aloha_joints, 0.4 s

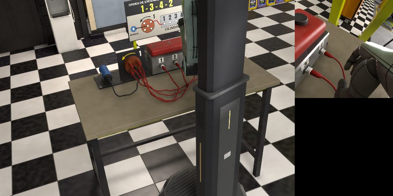R joints 34 -8 121 -25 -94 70, 366 -280 150, 20 8 -98, -28 -95 -14, 16, tips 22 32 129, 23 81 130, 8 53 89, -14 48 80. Torso joints 845. Base. Camera -1036 964 1074, 71 -43 -55, -57 -82 -9
[0.602, -0.138, 2.105, -0.436, -1.643, 1.215, 0.13, 0.022, 0.032, 0.129, 0.023, 0.081, 0.130, 0.008, 0.053, 0.089, -0.014, 0.048, 0.080, 0.845, 0.000, 0.000, 0.000]

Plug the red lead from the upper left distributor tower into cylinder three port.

[0.638, -0.180, 2.242, -0.429, -1.723, 1.141, 0.14, 0.022, 0.032, 0.129, 0.024, 0.081, 0.130, 0.008, 0.053, 0.089, -0.014, 0.048, 0.080, 0.845, 0.000, 0.000, 0.000]
